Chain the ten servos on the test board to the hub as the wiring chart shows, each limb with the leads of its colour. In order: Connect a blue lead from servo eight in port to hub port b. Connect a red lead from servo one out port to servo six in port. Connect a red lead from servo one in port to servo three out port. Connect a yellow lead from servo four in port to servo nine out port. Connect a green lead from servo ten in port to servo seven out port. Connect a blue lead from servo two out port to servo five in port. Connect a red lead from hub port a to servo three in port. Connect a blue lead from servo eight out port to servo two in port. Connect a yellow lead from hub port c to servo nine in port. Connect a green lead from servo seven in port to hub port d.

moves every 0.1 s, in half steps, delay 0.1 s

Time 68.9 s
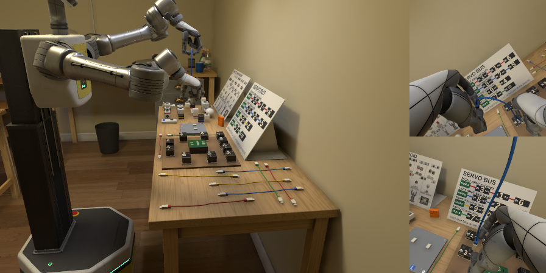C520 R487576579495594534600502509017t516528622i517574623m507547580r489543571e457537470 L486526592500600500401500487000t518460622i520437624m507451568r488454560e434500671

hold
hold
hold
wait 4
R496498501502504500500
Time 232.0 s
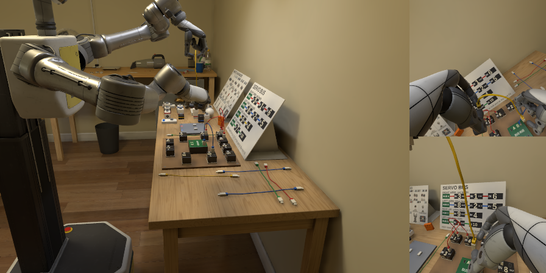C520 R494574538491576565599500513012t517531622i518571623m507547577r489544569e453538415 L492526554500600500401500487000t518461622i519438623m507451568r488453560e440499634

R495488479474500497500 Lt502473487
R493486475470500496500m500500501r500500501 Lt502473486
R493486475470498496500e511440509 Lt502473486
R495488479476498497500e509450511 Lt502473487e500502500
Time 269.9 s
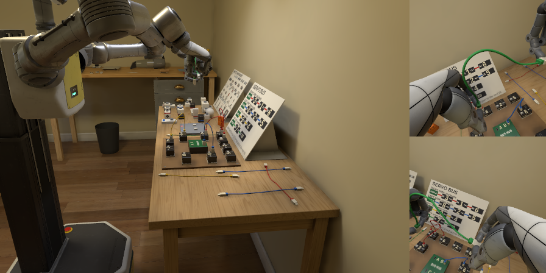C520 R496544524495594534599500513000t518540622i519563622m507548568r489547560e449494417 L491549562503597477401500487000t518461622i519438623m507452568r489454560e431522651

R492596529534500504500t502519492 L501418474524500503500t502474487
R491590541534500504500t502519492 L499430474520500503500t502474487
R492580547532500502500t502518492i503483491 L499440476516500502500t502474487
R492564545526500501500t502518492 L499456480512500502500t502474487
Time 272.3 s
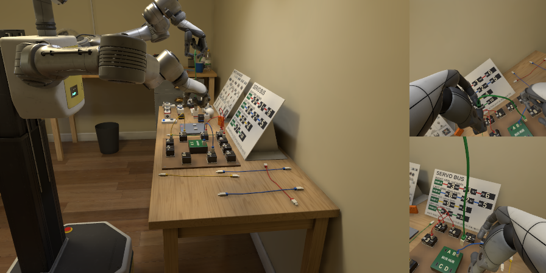C520 R493571530494591542599500513016t516528622i518573624m507547580r489544571e455515418 L492526554500600500401500487000t518460622i520437623m507452568r489454560e441500634

L496498501t502475487
R498498502 Lt502475488
Lt502475488
Lt502475488
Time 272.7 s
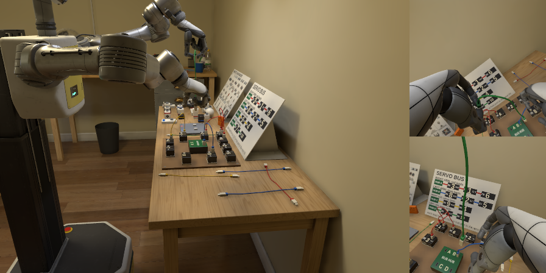C520 R493571530494591542599500513016t516528622i518573624m507547580r489544571e455515418 L492526555500600500401500487000t518460622i520437623m507452568r489454560e441500634

Lt502475488
Lt502475488
Lt502475488
Lt502475488
Lt502475488
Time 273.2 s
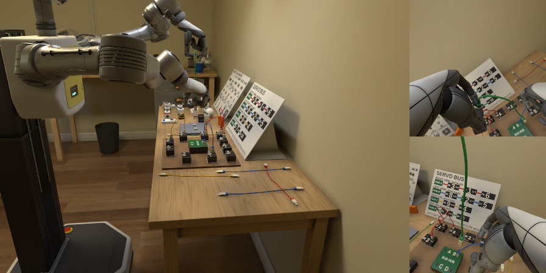C520 R493571530494591542599500513016t516528622i518573624m507547580r489544571e455515418 L492526555500600500401500487000t518460622i520437623m507452568r489454560e441500634

Lt502475488
Lt502475488
Lt502475488
R497500504502502498500 Lt502475488
R497502510504502499500 Lt502475488
R496508518508504499500 Lt502475488
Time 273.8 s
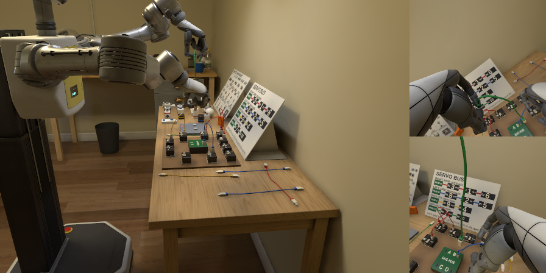C520 R493572531495590543599500512016t516528622i518573624m507547580r489544571e455516418 L492526555500600500401500487000t518460622i520437623m507452568r489454560e441500634

R494512528510506499500 Lt502475488
R493512535510506499500e517528524 Lt502475488
R495510538508504499500 Lt502475488
R496508532 Lt502475488
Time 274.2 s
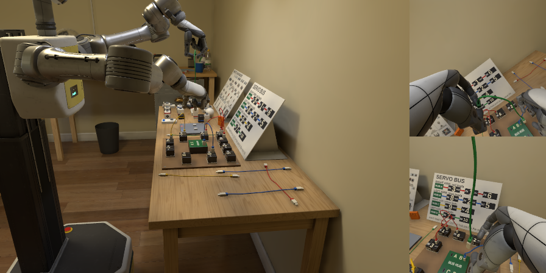C520 R493574537497587548600499509016t516528622i518573624m507547580r489544571e458521421 L492526554500600500401500487000t518460622i520437623m507452568r489454560e441500634

R495504522 Lt502475488
R496500512 Lt502474488
Lt502474488
Lt503475488
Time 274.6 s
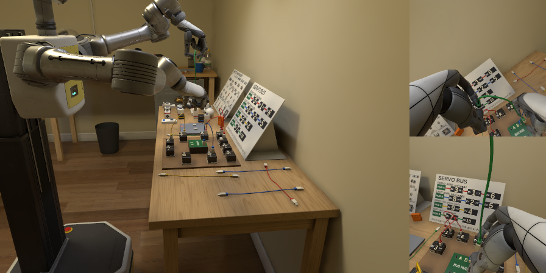C520 R493575541497587549600498508016t516528622i518573624m507547580r489544571e460524425 L492526555500600500401500487000t518460622i520437623m507452568r489454560e441500634

Lt503475487
Lt503475487
Lt503475488
Lt503475488
Lt503475488
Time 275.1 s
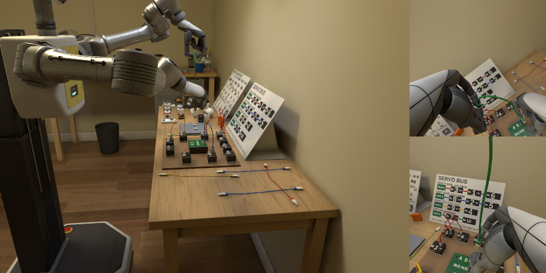C520 R493575541497587549600498509016t516528622i518573624m507547580r489544571e460524425 L492526555500600500401500487000t518460622i520437623m507452568r489454560e441500634

R498498500500506500500 Lt503475488
R499498496498514500500t500501500i500499500 Lt503475488
R497498496498512498500t501504500i500495500 Lt503475488
Ri500495500 Lt503475488
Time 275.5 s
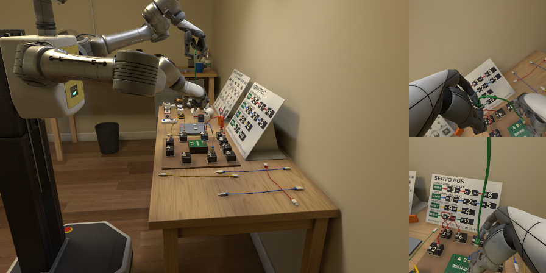C520 R493575540500587549600498503016t516528622i518573624m507547580r489544571e460524426 L492526555500600500401500487000t518460622i520437623m507452568r489454560e441500634

R498500500500502500500t501504500i501495500 Lt503475488
Rt501504501i501494500 Lt503475488
Rt501504501 Lt503475488
Rt501505500i500494500 Lt503475488
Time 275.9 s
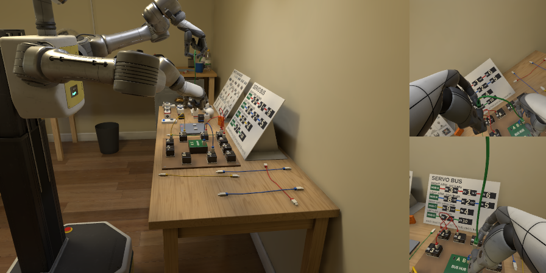C520 R493575540501587549600498501005t517534623i519565624m507547580r489544571e460525426 L492526555500600500401500487000t518460622i520437623m507452568r489454560e441500634

Rt501506500i500494500 Lt503475488
Rt500503500i500497500 Lt503475488
Rt501509497i502491495m500500499r500500499 Lt503475488
Rt502519491i504482488m500500497r500500497 Lt503474488
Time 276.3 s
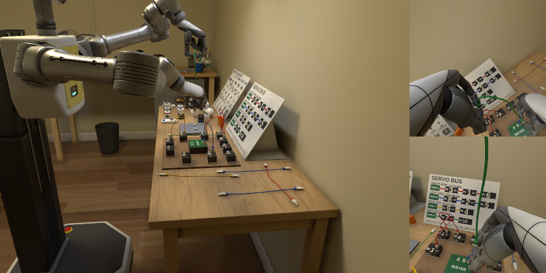C520 R493575540501587549600498501002t517537623i519563625m507547580r489544571e460524426 L492526555500600500401500487000t518460622i520437623m507452568r489454560e441500634

Rt503527486i506474482m500500496 Lt503474487
Rt503527487i505476483r500500497 Lt503475487
Rt503527487i505476484m500500497r500500497 Lt503475487
Rt503527487m500500497r500500497 Lt503475488
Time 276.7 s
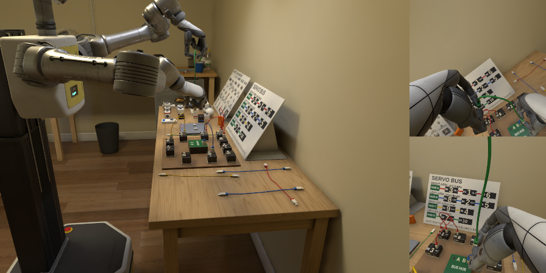C520 R493575540501587549600498501000t518538622i519561623m507547576r489544568e460524426 L492526555500600500401500487000t518460622i520437623m507452568r489454560e441500634

Rt503527487m500500497r500500497 Lt503475488
Rt503527487m500500497r500501497 Lt503474488
Rt503527487m500500497r500501497 Lt503474487
R496498497t503527487m500500497r500501497 L494506501498500500500t503475487
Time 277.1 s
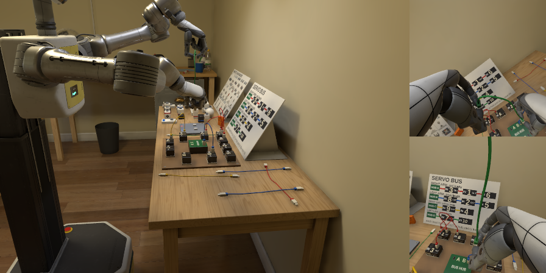C520 R493575540501587549600498501000t518538622i520561623m507547572r489544563e460524426 L492526555500600500401500487000t518460622i520437623m507452568r489454560e441500634

R495500493498498500500t503526487m500501497r500501498 L490516503494500499500t503475487
R490504487t503526487 L481536504488498498500t503475488
R486506480496498501500t503527487r500501499 L473554505482498498500t503474488
R484510472494496503500t503527487m500501499 L465574506478496497500t503474488
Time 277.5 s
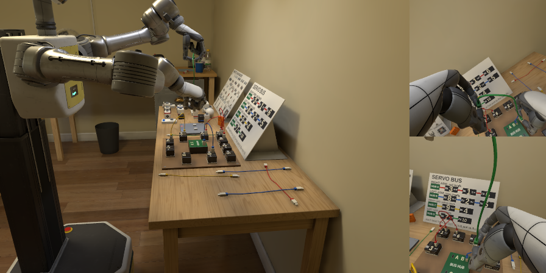C520 R492576538500588548600498502000t518538622i520561623m507548568r489546561e460524425 L490531555501600494401500486000t518460622i520437623m507452568r489454560e440503636

R482510465494496503500t503527487 L459588507474496497500t503475487
R481512463494496501500t503527487 L457594506470496496500t503475487e467586554
R481512463494494501500t503527487 L457596504470496496500t503475487
R482520467494494503500t503527487e485494474 L459594505472496496500t503475488
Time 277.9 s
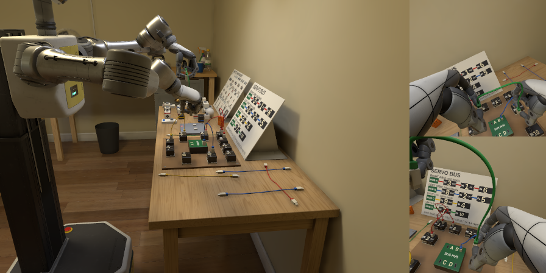C520 R488578531498590544600500505001t518538622i520561623m507549568r489546560e457524419 L482549555504597476401500483000t518460622i520437623m507452568r489454560e435519646

R484532470496496503500t503527487e486504480 L463592505476498499500t503475488e477562525
R487550478496498501500t503527487 L473588503482498500500t503475488e462592529
R492568483t503527487 L484586502486500498500t503475488e466600516
R497582492498498500500t503527487 L492580503t503475488
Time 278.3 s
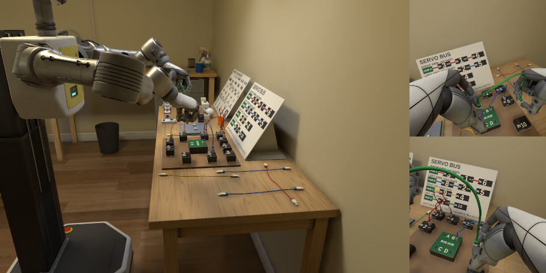C520 R485586525496591541600501508001t518538622i520561623m507549568r489546560e453525414 L476567555506592461402499482000t518460622i520437623m507452568r489454560e428536654

R499592496t503527487 L496572501t503475488
R496586499t503527487 L498556500t503475488
R496576499t503527487e497556510 L498542500t503475488
R496560501t503527487 L496524499t503474487
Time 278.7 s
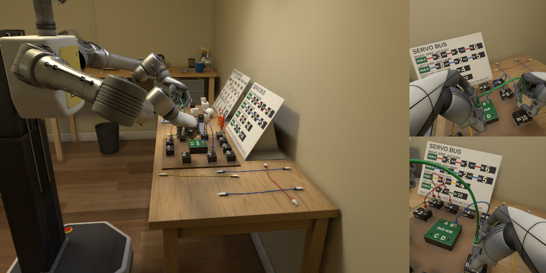C520 R485604524495591540600502509000t518538622i520561623m507549567r489546560e452538415 L475581555506591460402499482000t518460622i520437623m507452568r489454560e423550655

R498546500t503527487 Lt503474487
R498528500t503527487 L498502500t503475488
R498516500t503527487 Lt503475488
R500508500t503527487 Lt503475488
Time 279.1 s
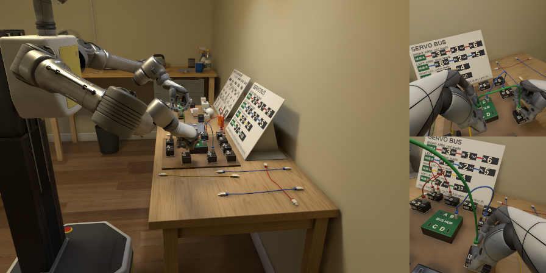C520 R485613524495591541600502509000t518538622i520561623m507549567r489546560e452546416 L475583555506591460402499482000t518460622i520437623m507452568r489454560e422552655

Rt503527487 Lt503474487
R498498500t503527487 Lt503474487
Rt503527487 Lt503475488
Rt503527487 Lt503475488
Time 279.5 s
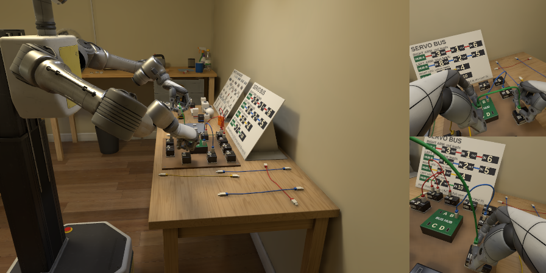C520 R485614524495591541600501508000t518538622i520561623m507549567r489546560e451547416 L475584555506591460402499482000t518460622i520437623m507452568r489454560e422553655

Rt503527487 Lt503475488
Rt503527487 Lt503474487
R500498498t503527487 Lt503474487
Rt503527487 Lt503475488
Rt503527487 Lt503475488
Rt504527487i505476485 Lt503475488
Rt504527487 Lt503474487
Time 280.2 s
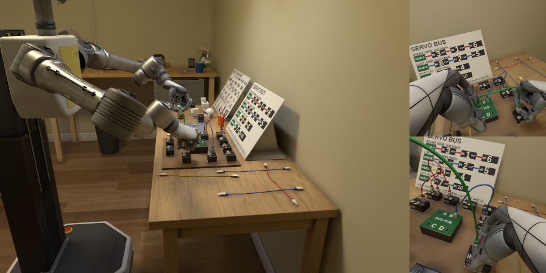C520 R485614524495591541600501508000t518538622i520561623m507549567r489546560e451547416 L475584555506591460402499482000t518460622i520437623m507452568r489454560e422552655

R498502500500502500500t503527487 Lt503474487
R498512498500506502500t503527487 Lt503475488
R498518498502506502500t503527487 Lt503475488
R498518498502504500500t503527487 Lt503475487
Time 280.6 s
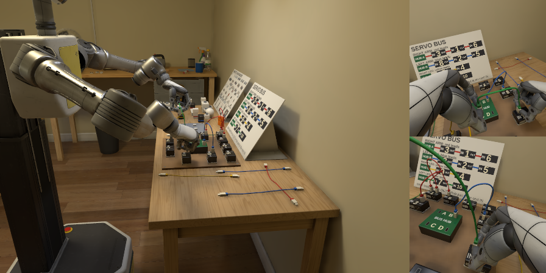C520 R486615524495591541600502507001t518538622i519561623m507549567r489546560e451548416 L475583555506591460402499482000t518460622i520437623m507452568r489454560e422552655

R498514500t503527487 Lt503474487
R498516502t503527487 Lt503474488
Rt503527488 Lt503475488
R498514502t503527488 Lt503475487
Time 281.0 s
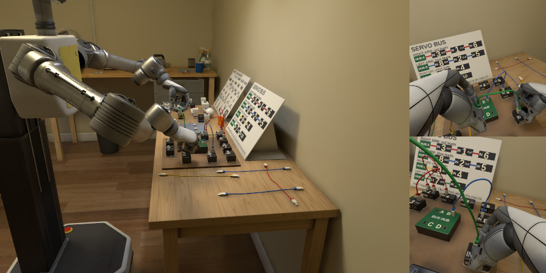C520 R486617523496591542600502505001t518538621i519561623m507549567r489546560e450550416 L475583555506591460402499482000t518460622i520437623m507452568r489454560e422552655

R496514501t503527488 Lt503475487
R496514501t503527488 Lt503474487
R496514503t503527487 Lt503474488
Rt503527487 Lt503475488
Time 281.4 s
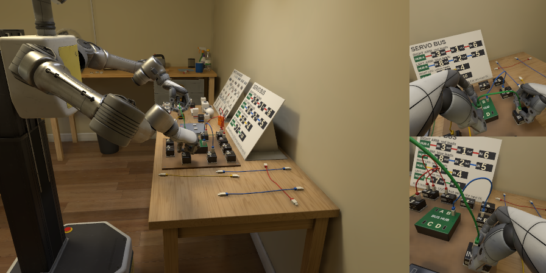C520 R486618523496591542600502505001t518538622i519561623m507549567r489546560e450550416 L475584555506591460402499482000t518460622i520437623m507452568r489454560e422553655

R496516501t503527487 Lt504475487
R496512501t503527487i505476485 Lt504474487
R496512501t503527488 Lt504474487
R496514501t503527488 Lt504475488
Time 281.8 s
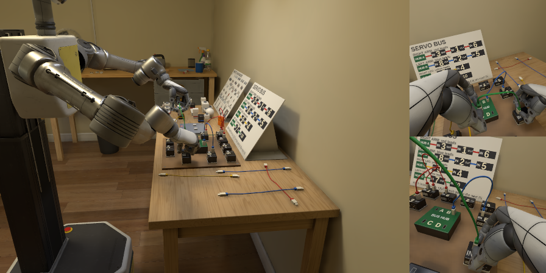C520 R486618523496591542600502505001t518538621i519561623m507549567r489546560e450551416 L475583555506591460402499482000t518460622i520437623m507452568r489454560e422553655

Rt503527488 Lt504475488
Rt503527488 Lt504475487
Rt503527488 Lt504474487
Rt503527488 Lt504474487
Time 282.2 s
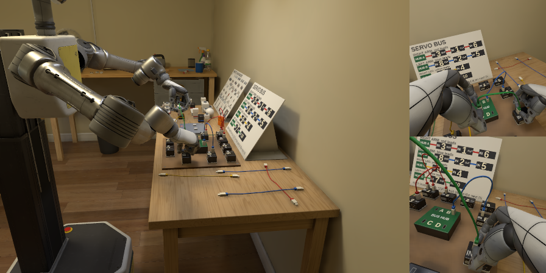C520 R486618523497591542600501505001t518538621i520561623m507549567r489546560e450551416 L475583555506591460402499482000t518460622i520437623m507452568r489454560e422553655

Rt503527488 Lt504475488
R496512501t503527488 Lt504475488
R496506501t503526488 Lt504475487
R496500501t502516494i503485492 Lt504474487
Rt500503499i500497499 Lt504474487
R496500501t500499500i499500500 Lt504475488
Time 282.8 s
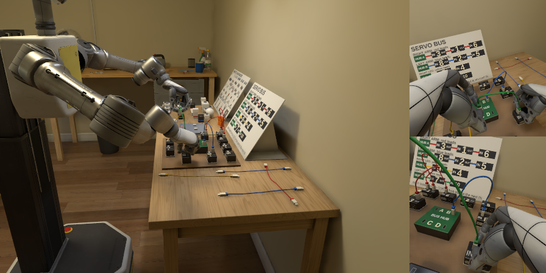C520 R486618523496591542600502505001t518538621i522561623m507549567r489546560e450551416 L475584555506591460402499482000t518460622i520437623m507452568r489454560e422553655

R496498501t500499500i497501500 Lt504475488
R496494497i499499500 Lt504475487
R497486492i499499500 Lt504474487
R500474484t500497500i499501499 L496498497t504474487
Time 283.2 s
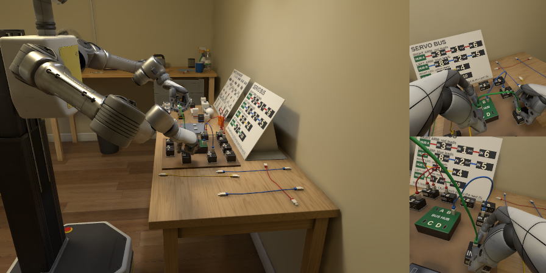C520 R486618523496591542600502505004t517537622i520563624m507549567r489546560e450551416 L475583555506591460402499482000t518460622i520437623m507452568r489454560e422552655

R501458474t499493500i499507498m500499503r500499503 L495498493t504475488
R504444466i499508499m500499506r500499506e492446471 L490498483t504475488
R509430459i499506501m500500506r500499506e488430466 L484498468t504475487
R512418455t500499501m500500507r500499506e483422463 L478498453500498500500t504474487
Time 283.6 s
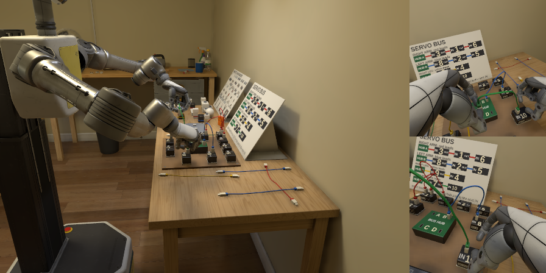C520 R486610519496591542600502505011t517531621i519569622m507548571r489545564e448544411 L475583554506591460402499482000t518460622i520437623m507452568r489454560e423553654

R515408449m500499506r500499505e475416460 L474498440t504474487
R515406446m500499505e467412457 L472506436t504475488
R514412441r500499502e459414458 L475526444500500502500t504475488
R512424437 L481548459t504474487
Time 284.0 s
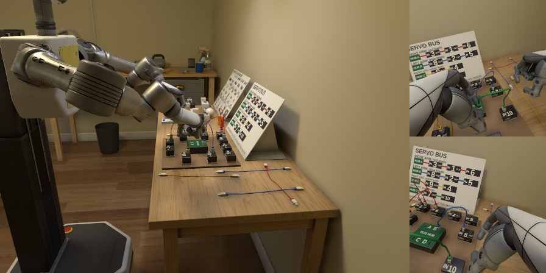C520 R490593508496591542600502505013t516530622i518571624m507547579r489544570e443527402 L470584543507591460402499481000t518460622i520437623m507452568r489454560e430557644

R511440435 L487574476t504474487e490550481
R510454437 L491590491t504475487e475554493
R507466448 L494592497t504475488e468554500
R505476462 L498582502t504475488e467548502
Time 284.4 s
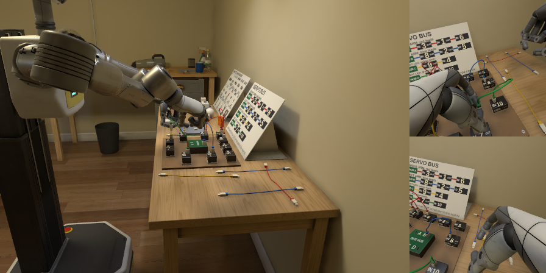C520 R492580495496591542600502505013t516530622i518571624m507547580r489543571e432514394 L467598536506591460402498481000t518460622i520437623m507452568r489454560e430567639

R501488480498500500500 L498564502t504474487e475536503
R499494492 L497546504t504474487e482524502
L498528502t504475487
L498516502t504475488
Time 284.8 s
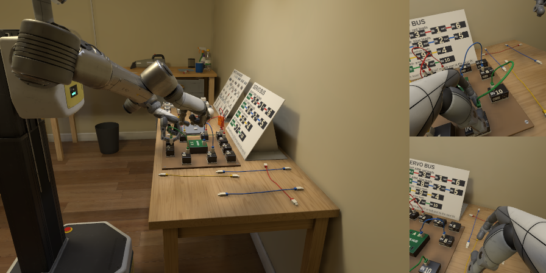C520 R493577490496591541600502505013t516530622i518571624m507547580r489543571e427510391 L467612536506591460402498481000t518460622i520437623m507452568r489454560e424575639

Lt504474488
Lt504474487
Lt504474487
Lt504475487
Lt504475487
Lt504474487
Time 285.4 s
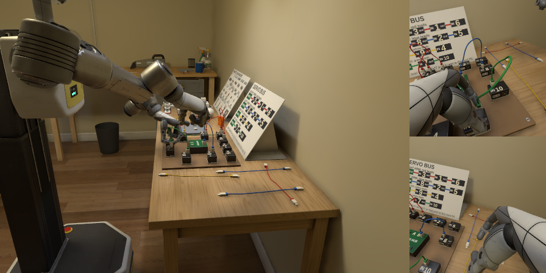C520 R493577489496591541600502505013t516530622i518571624m507547580r489543571e427510391 L467614536506591460402498481000t518460622i520437623m507452568r489454560e423576639

Lt504474488
R497498504 Lt504475488
Lt504475487
Lt504474487
Lt504474487
Lt504474487
L498506502500496498500t504475487
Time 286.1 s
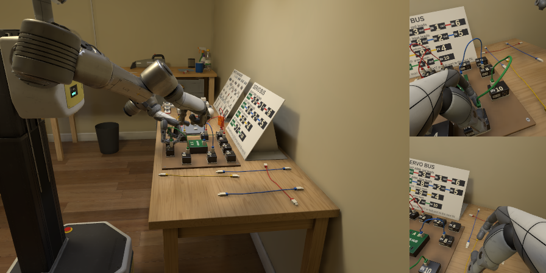C520 R493577490496591541600502505013t516530622i518571624m507547580r489543571e428510391 L467614536506591460402498481000t518460622i520437623m507452568r489454560e423576639

L495514505500492498500t504475487
L495514505t504474487
L497510504t504474488
L498506502
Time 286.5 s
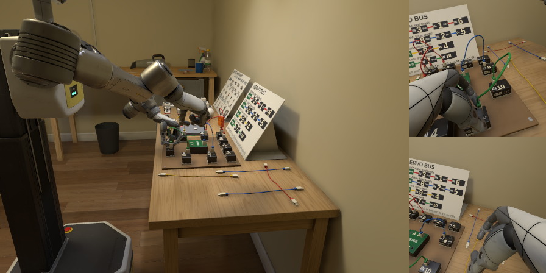C520 R493577490496591541600502505013t516530622i518571624m507547580r489543571e428510391 L467616537508591460403499478000t518460622i520437623m507452568r489454560e422578638

L498510500
L498512500
L498514500
hold
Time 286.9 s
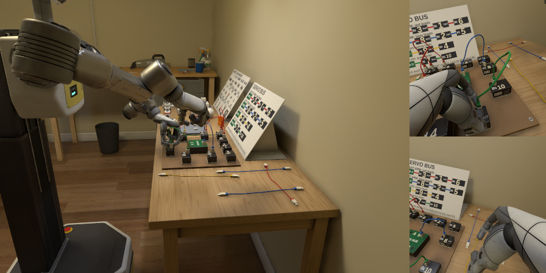C520 R493577490496591541600502505013t516530622i518571624m507547580r489543571e428510391 L467617537508591460403499478000t518460621i520437623m507452568r489454560e422579638

L498514500
L498516500
hold
hold
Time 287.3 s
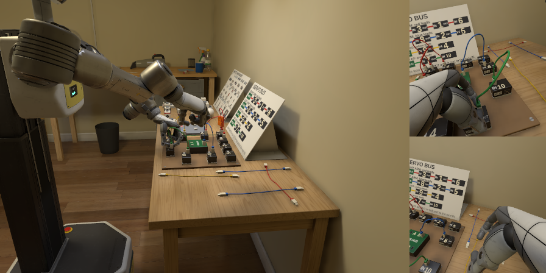C520 R493577490496591541600502505013t516530622i518571624m507547580r489543571e428510391 L467617537508591460403499478000t518460621i520437623m507452568r489454560e421579638

L496510499
L496512499
L496514499
hold
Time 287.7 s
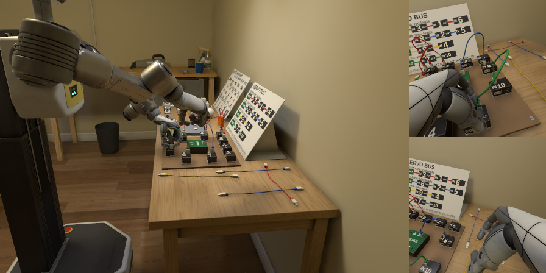C520 R493577490496591541600502505013t516530622i518571624m507547580r489543571e428510391 L467618537508591460403499478000t518460621i520437623m507452568r489454560e421580638

hold
R500502498500504502500 L496506499
R503506494498510502500 L496498499t503480492i503519489
R505510491496518503500 Lt501493498i501507497
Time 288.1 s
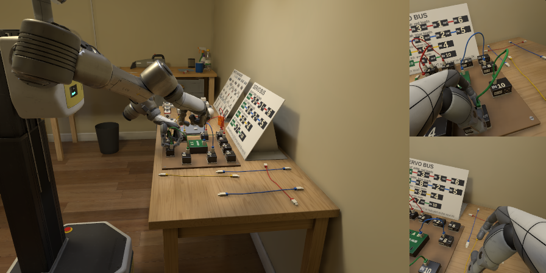C520 R494578489497591541600503502013t516530622i518571624m507547580r489543571e428511391 L467618537508591460403499477000t518460622i520437623m507452568r489454560e421580638

R506514487494524503500 L496498499t500500499i500501500
R508520483491530505500 L496498501t500501500i501500500
R511524481489536507500 L498496502t500500499
R513526481489538507500 L497490506i500501499
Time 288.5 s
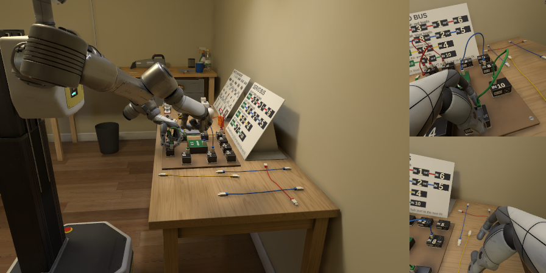C520 R496581486500593537599506485013t516530622i518571624m507547580r489543571e430512392 L467618537508591460403499478002t518462622i520435624m507452568r489454560e421580638

R513526481489538507500 L496482512t500501500i500500499
R513526479489538507500e537508529 L495470522t499505500i499496499m500500501r500500501
R513524479487538508500 L498460528t499508500i499493499m500501506r500502505
R513524479487538508500 L507448535t499506501r500503507e504456533
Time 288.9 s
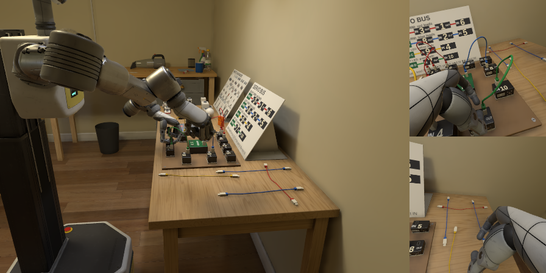C520 R499587481505595530590509458013t516530622i518571624m507547580r489543571e436515397 L467613540508591460403499478006t517465621i519433623m507452569r489454561e421578640

R514526482487538506500 L517438541i499498501m499500507r500502507e507444537
R515528480489538507500 L528426548t500501501i499500501m499500506r500501506e506432543
R515528480489538507500 L533420553t500501500m500500505e504424545
R513524479489538509500 L539414556e500418546
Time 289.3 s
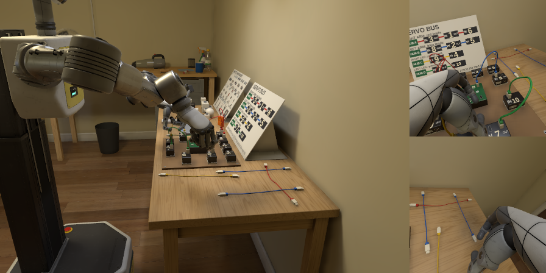C520 R503594476506598520573509433013t516530622i518571624m507547580r489543571e445518405 L472598550508591460403499478012t516469622i518429624m507453579r489457570e422563650

R513526479487538508500 L539416558t500501500i500499500r500500501e494418546
R515526480487538506500 L540418564498502500500m500500501
R515526480489538507500 L537426569498504500500t500501500
R515524480489538507500 L534430577500508498500t500501500
